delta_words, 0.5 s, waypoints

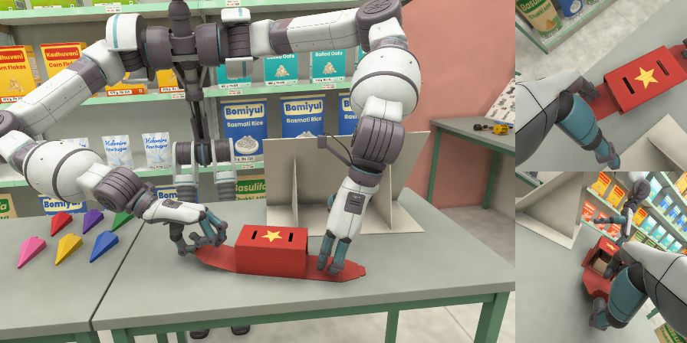R -148 435 655, 35 93 -7, 91 -36 -19, 27, tips 24 25 133, 25 91 135, 9 54 93. L 144 398 635, -11 79 60, 27 -56 79, 119, tips 21 14 152, 30 -130 154, 5 -130 154. Base. Camera 463, -2 34 94, 100 6 0

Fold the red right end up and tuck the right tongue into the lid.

R right 11 up 27 near 4 tipaway 0 close 1t500500500i499500500m500500500 L down 7 away 3 tipaway 2t500500500m499487498 B500500500
